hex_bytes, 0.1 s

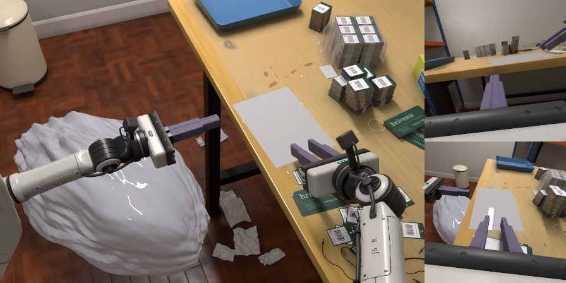R 187 746 632, -28 50 82, 95 0 32, 28. L 2 802 763, 92 0 39, 39 0 -92, 0. Camera 775, 0 75 66, 100 0 0

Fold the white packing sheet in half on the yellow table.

7EF80081B800800800C808037FA80C800800800FFE
